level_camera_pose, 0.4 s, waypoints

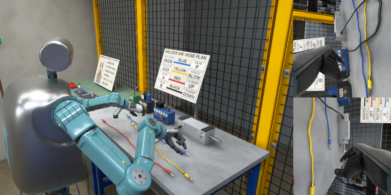R 156 594 931, 61 74 -27, 49 -9 87, 17, tips 15 25 124, 15 69 125, 6 44 74. L -58 595 1339, 17 74 65, -98 10 14, 16, tips 15 -25 124, 15 -69 125, 6 -43 74. Base. Camera 1534, -1 34 94, 100 2 0
R539648483561574473549491587017t500500500i500500500m500500500 L485649585517574565402510514016t500500500i500500500m500500500 B500500500

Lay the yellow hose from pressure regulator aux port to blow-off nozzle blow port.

R540656463543571444580500560017 L475656592489571570401501484017
